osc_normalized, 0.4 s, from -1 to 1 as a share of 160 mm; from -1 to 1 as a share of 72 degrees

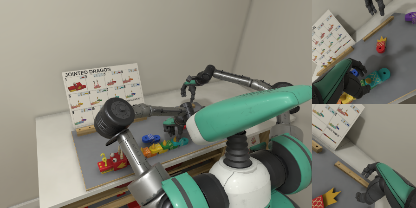R 702 -236 135, 0 1 -100, 100 5 0, 54, tips 15 12 125, 24 81 125, 6 81 125, -10 40 66, -21 39 59. L 503 -41 70, -7 -3 -100, -100 -1 7, 32, tips 15 -23 124, 24 -72 125, 7 -69 125, -10 -41 60, -22 -40 54. Base. Camera -130 419 726, 75 -41 -53, -45 -89 6

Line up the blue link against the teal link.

[0.000, 0.000, 0.000, 0.000, 0.000, 0.000, -0.13, 0.000, 0.000, 0.000, 0.000, 0.000, 0.000, 0.000, 0.000, 0.000, 0.000, 0.000, 0.000, 0.000, 0.000, 0.000, 0.295, 0.343, 0.083, 0.002, -0.014, -0.001, 0.36, 0.000, 0.000, 0.000, -0.003, 0.026, 0.003, 0.000, 0.000, 0.000, 0.001, 0.001, 0.012, -0.004, -0.002, 0.005, 0.000, 0.000, 0.000]
